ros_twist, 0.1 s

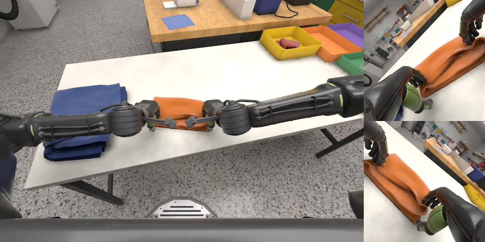R 428 -97 30, 10 1 -99, 99 12 10, 46, tips 15 16 124, 21 76 126, 4 78 125, -12 78 122, -28 80 110. L 426 102 31, 11 -1 -99, -99 11 -11, 46, tips 15 -17 125, 21 -77 126, 3 -78 125, -13 -78 121, -28 -79 110. Base. Head 0 55. Camera 94 0 511, 57 0 -82, 0 -100 0

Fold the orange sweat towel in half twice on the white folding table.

right_twist: {linear: {x: 0.000, y: 0.000, z: 0.000}, angular: {x: 0.00, y: 0.00, z: 0.00}}
right_gripper: {position: 0.045}
right_thumb: {thumb_x: 0.000, thumb_y: 0.000, thumb_z: 0.000}
right_index: {index_x: 0.000, index_y: 0.000, index_z: 0.000}
right_middle: {middle_x: 0.000, middle_y: 0.000, middle_z: 0.000}
right_ring: {ring_x: 0.000, ring_y: 0.000, ring_z: 0.000}
right_little: {little_x: 0.000, little_y: 0.000, little_z: 0.000}
left_twist: {linear: {x: 0.000, y: 0.000, z: 0.000}, angular: {x: 0.00, y: 0.00, z: 0.00}}
left_gripper: {position: 0.044}
left_thumb: {thumb_x: 0.000, thumb_y: 0.000, thumb_z: 0.000}
left_index: {index_x: 0.000, index_y: -0.007, index_z: -0.010}
left_middle: {middle_x: 0.000, middle_y: 0.000, middle_z: 0.000}
left_ring: {ring_x: 0.000, ring_y: 0.000, ring_z: 0.000}
left_little: {little_x: 0.000, little_y: 0.000, little_z: 0.000}
cmd_vel: {linear: {x: 0.000, y: 0.000}, angular: {z: 0.00}}
head: {pan: 0.00, tilt: 0.00}
